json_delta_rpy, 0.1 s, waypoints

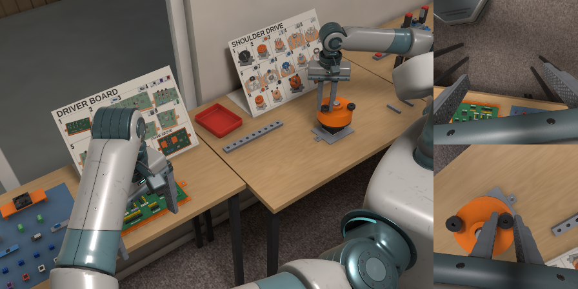R 483 -447 138, 0 0 -100, 87 49 0, 26. L 446 364 358, 0 0 -100, 0 100 0, 128. Base. Camera -40 654 1046, 51 -54 -66, -77 -63 -8

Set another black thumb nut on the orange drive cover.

{"right": {"position": {"x": 1.5, "y": -0.8, "z": -1.4}, "rotation": {"roll": 0.0, "pitch": -0.6, "yaw": -38.0}, "grip": 0.00}, "left": {"position": {"x": 0.1, "y": -0.2, "z": 0.1}}}
